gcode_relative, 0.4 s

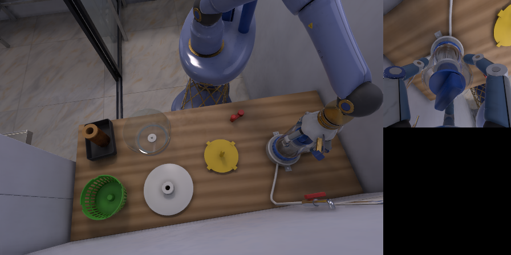R 452 393 154, 0 0 -100, -57 -82 0, 82, tips 0 -49 146, 46 17 146, -38 31 146. Base. Camera 734 110 772, -36 -11 -93, -23 97 -3

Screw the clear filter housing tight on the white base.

G91 G1 X-1.6 Y-0.3 Z0.9 A0.0 B0.0 C1.7 S68.7
M100 (thumb) 0.0 -19.0 3.7
M100 (index) 30.9 3.7 8.1
M100 (middle) -18.1 28.0 9.1
